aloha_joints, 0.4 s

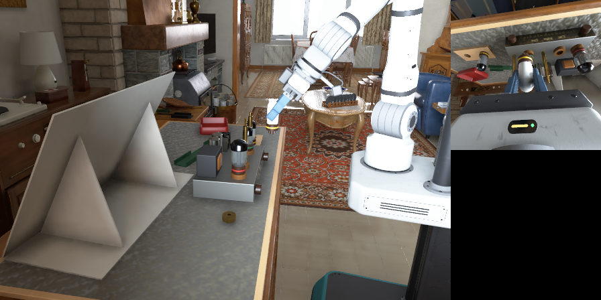R joints -59 1 119 -40 45 78, 383 345 1095, 57 7 -82, -11 99 1, 29. Torso joints 455. Camera 201 1258 1333, 30 -89 -34, -95 -32 0
[-1.036, 0.010, 2.071, -0.704, 0.786, 1.364, 0.26, 0.455]

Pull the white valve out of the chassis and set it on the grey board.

[-0.821, -0.153, 2.237, -0.674, 0.695, 1.199, 0.18, 0.455]
